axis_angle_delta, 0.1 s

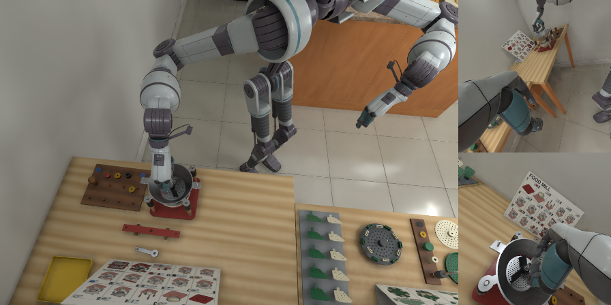R 113 -744 177, -1 0 -100, 71 -71 -1, 7, tips 24 38 134, 26 76 135, 9 55 81. L 414 23 225, -2 -2 -100, 2 100 -2, 23, tips 21 -28 153, 22 -88 154, 9 -54 93. Base. Camera 552 -855 1113, -36 34 -87, 64 77 3

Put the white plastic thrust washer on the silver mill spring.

right position: 0.0 0.0 -1.6; gripper: 0.0; thumb: 0.0 0.2 -0.1; index: 0.1 -0.2 -0.1; middle: 0.0 0.0 0.0
left gripper: 2.3; thumb: 0.0 0.0 0.0; index: 0.0 0.0 0.0; middle: 0.0 0.0 0.0
base: 0.0 0.0 0.0
